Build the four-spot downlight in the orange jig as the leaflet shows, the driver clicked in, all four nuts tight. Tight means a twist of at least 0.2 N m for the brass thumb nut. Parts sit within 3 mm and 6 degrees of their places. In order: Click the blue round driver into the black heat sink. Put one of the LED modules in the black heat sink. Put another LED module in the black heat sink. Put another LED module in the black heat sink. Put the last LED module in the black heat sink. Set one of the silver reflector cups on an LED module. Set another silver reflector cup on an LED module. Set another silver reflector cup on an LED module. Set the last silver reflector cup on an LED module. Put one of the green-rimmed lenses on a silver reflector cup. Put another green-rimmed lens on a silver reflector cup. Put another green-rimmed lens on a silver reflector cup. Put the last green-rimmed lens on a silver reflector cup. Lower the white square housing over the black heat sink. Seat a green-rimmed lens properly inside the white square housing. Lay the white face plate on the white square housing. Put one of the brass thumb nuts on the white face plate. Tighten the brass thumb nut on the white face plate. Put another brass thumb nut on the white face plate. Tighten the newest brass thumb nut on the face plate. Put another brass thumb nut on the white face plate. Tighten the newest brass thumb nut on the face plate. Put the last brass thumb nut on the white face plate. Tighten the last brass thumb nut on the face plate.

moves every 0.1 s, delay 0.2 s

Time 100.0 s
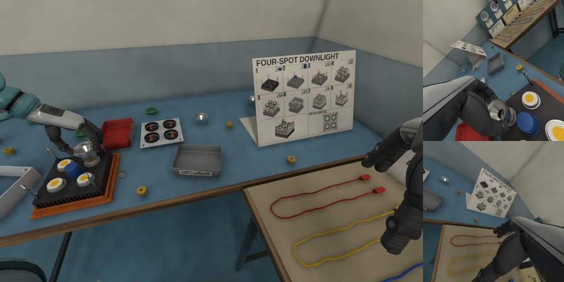C541 R553548279500600500546500589096t515488623i521606624m504606625e610521243 L411586338500600500406500467046t516485624i522425625m504423625e372533265

L500502498
L500505496
L500507497
L501507498
L501506499
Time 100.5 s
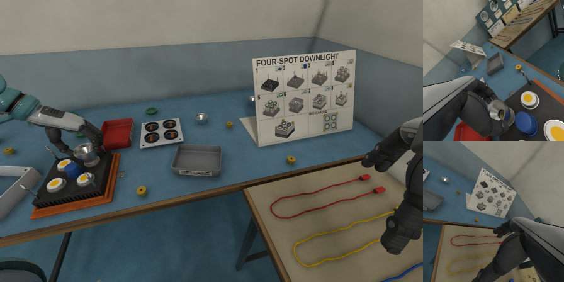C541 R553548279500600500546500589096t515488623i521606624m504606625e610521243 L411587338500600500406500467046t516485624i522425625m504423625e372532264

L500505499
L500504500
L500503500
L500502500
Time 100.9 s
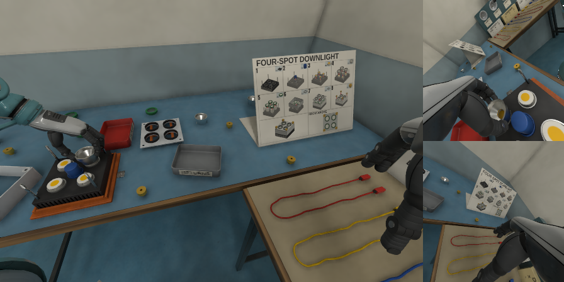C541 R553548279500600500546500589096t515488623i521606624m504606625e610521243 L411589337500600500406500467046t516485624i522425625m504423625e372533264

hold
hold
hold
L499500501
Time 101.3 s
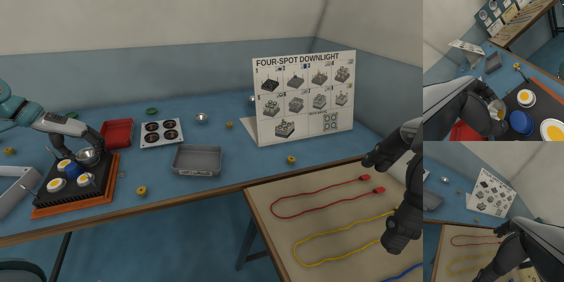C541 R553548279500600500546500589096t515488623i521606624m504606625e610521243 L411590337500600500406500467046t516485624i522425625m504423625e372533264

Lt500491499i499504499m500504499
L499501501t500497500i500501500m500501500
Lt500501500i500499500m500499500
L500501500t500501500m500499500
Lt500502500i500498500m500498500
